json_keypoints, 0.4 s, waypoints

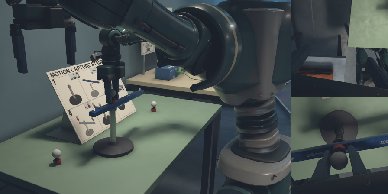R 448 69 196, 0 0 -100, 21 -98 0, 34. L 295 414 388, 0 0 -100, 0 -100 0, 110. Base. Camera -262 786 507, 59 -75 -29, -79 -62 0
{"right": {"points": [447.8, 69.0, 316.3, 442.5, 95.2, 196.3, 453.9, 42.6, 196.4]}, "left": {"points": [295.5, 413.8, 508.0, 295.5, 348.9, 388.0, 295.5, 478.9, 388.1]}, "base": [0.0, 0.0, 0.000]}

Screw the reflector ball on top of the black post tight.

{"right": {"points": [448.3, 69.7, 316.5, 446.3, 90.5, 196.5, 451.1, 49.0, 196.5]}, "left": {"points": [295.7, 414.2, 508.0, 295.6, 349.2, 388.0, 295.7, 479.2, 388.0]}, "base": [0.1, 0.3, 0.000]}
